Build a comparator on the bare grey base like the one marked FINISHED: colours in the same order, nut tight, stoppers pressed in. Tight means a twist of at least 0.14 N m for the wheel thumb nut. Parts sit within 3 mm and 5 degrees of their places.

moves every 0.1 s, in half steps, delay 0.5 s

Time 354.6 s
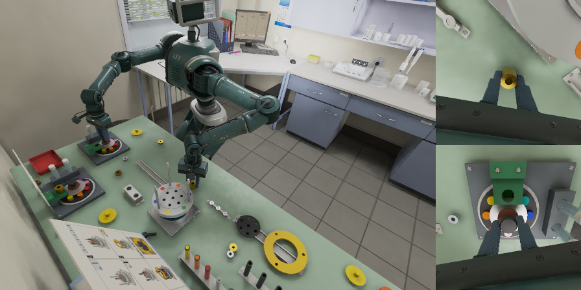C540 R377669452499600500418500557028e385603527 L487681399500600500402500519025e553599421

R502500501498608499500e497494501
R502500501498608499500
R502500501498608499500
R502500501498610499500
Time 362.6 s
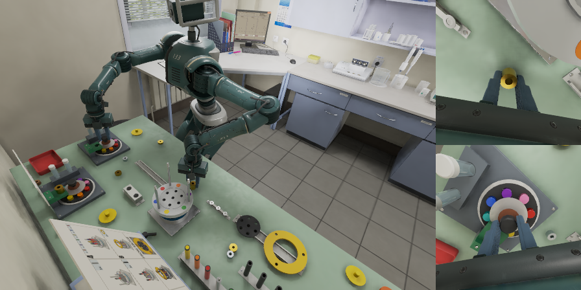C540 R377670453500600500598500520028e385603527 L487681399500600500402500520025e553599421

R500500500500400500500
R500500500500398500500
R501500498500398500500
R500500500500398500500
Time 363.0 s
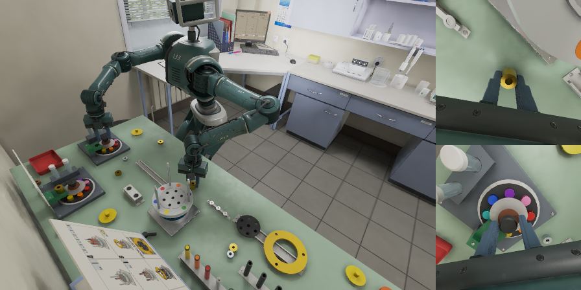C540 R377670453500600500593500537037e385603527 L487681399500600500402500520025e553599421

R500500500500398500500
R500500500499398502500
R501500498499398502500
R500500500500398500500
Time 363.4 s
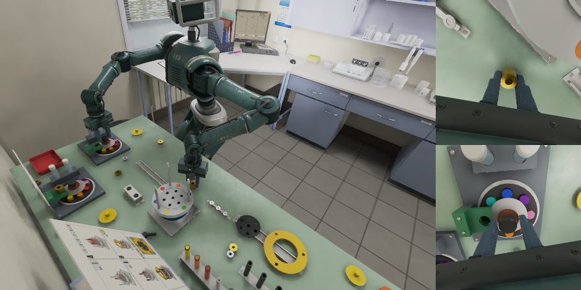C540 R377670453500600500544500590037e385603527 L487681399500600500402500520025e553599421

R500500500500398500500
R500500500499398502500
R500500500499398502500
R500500500502398501500
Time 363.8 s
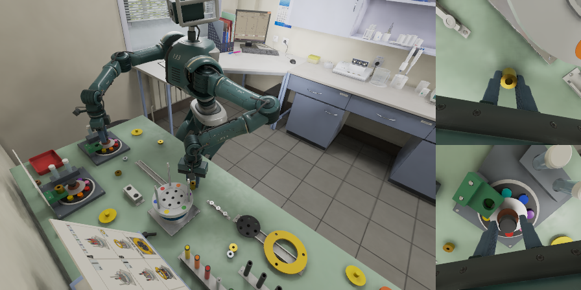C540 R377670453500600499468501595037e385603527 L487681399500600500402500520025e553599421

R500500500502398501500
R500500500500398500500
R500500500500398500500
R500500500500398500500
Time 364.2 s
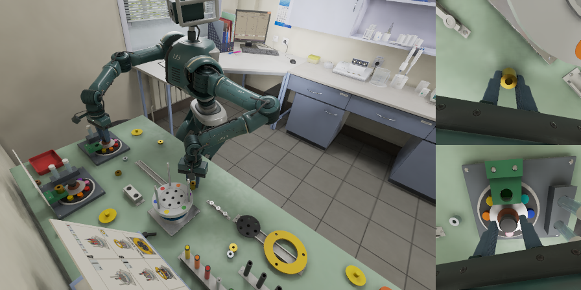C540 R377670453500600499410500545037e385603527 L487681399500600500402500520025e553599421

R500500500499398502500
R500500500499398502500
R500500500500398500500
R500500500500398500500
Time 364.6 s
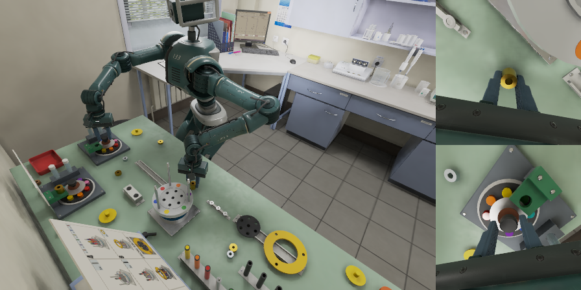C540 R377670453500600500405500468037e385603527 L487681399500600500402500520025e553599421

R500500500500398500500
R500500500502406501463
R500500500502438501500
R500500500500474500500
